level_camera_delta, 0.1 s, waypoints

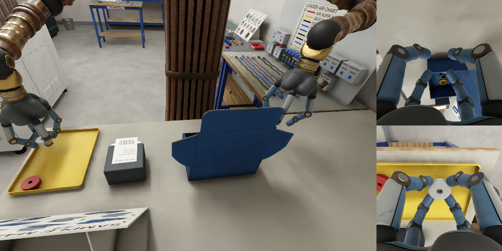R -501 489 469, 0 100 0, 58 0 81, 42, tips 0 -31 178, 32 1 178, 0 30 178, -29 0 178. L 364 392 535, -15 98 -16, 82 4 -57, 55, tips 0 37 179, 37 0 179, 0 -37 179, -37 0 179. Base. Camera 549, 4 64 76, 100 -6 0

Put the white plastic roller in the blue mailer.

R504472500499500500486t500515493i476497488m499479490r520500490 L500500500500499501500t500500500i500500500m500500500r500500500 B500500500
